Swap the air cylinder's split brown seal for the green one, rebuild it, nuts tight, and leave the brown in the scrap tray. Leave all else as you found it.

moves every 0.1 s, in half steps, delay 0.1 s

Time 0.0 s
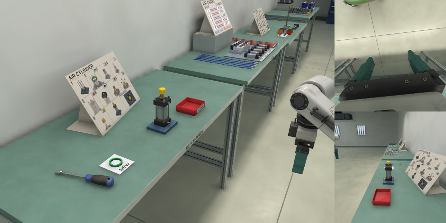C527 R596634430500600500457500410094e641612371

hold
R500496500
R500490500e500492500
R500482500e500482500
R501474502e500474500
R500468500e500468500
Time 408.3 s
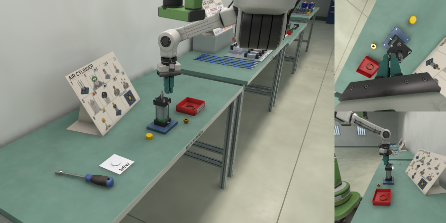C527 R497630549500600500405500468009e569537526

hold
hold
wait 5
R500510500
R500520500
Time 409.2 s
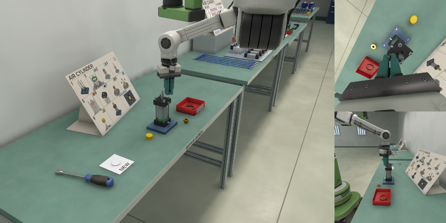C527 R497631549500600500405500468009e568538526

R500522500
R500518500
hold
hold
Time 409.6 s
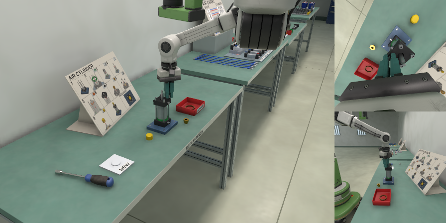C527 R497634549500600500405500468009e568540526

R499502498500542500500
R499502498500584500500
R499502498500606500500
R499502498500608500500
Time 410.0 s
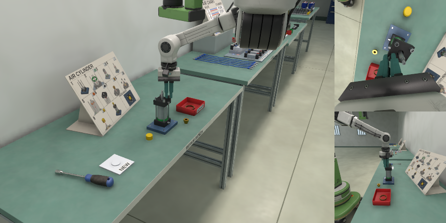C527 R497634549500600500400500505009e568540526

R499502498501608502500
R499502498501608502500
R499502498501608502500
R499502498500608500500
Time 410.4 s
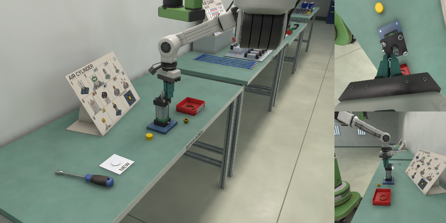C527 R497634549500600500432500574009e567539526

R499502498500608500500
R499502498501608502500
R499502498501608502500
R497502499501608502500
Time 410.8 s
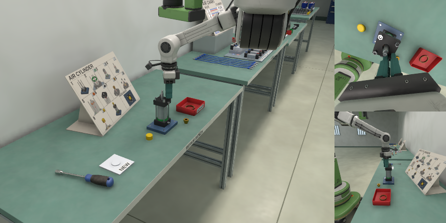C527 R497634549500600500503500600009e567538526

R498502501501608502500
R498502501501608502500
R498502501501608502500
R498502501501608502500e500504500
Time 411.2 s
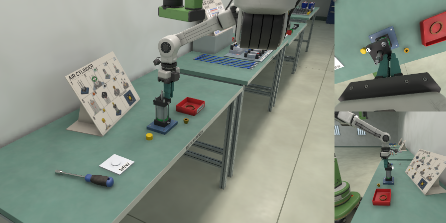C527 R497634549500600500578500563009e566537526

R498502501500608500500
R498502501501608502500
R500502500501608502500
R500502500501608502500
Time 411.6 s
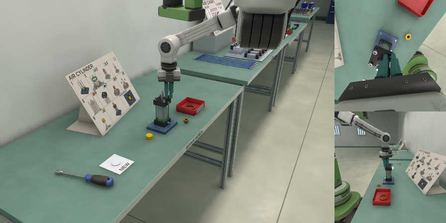C527 R497634549500600500600500501009e566537526

R500502500500608500500
R500502500500608500500
R500502500500608500500
R500502500500608500500
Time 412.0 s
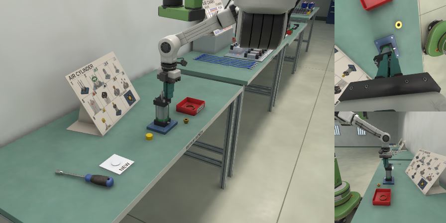C527 R497634549500600500572500431009e566536526

R500502500500608500500
R500502500500602500510
R500502500500566500505
hold
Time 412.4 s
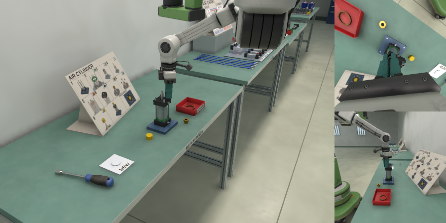C527 R497635549500600500509500400009e565535527

hold
R500502500500494500500
R500498500500456500500
R500498500500414500500
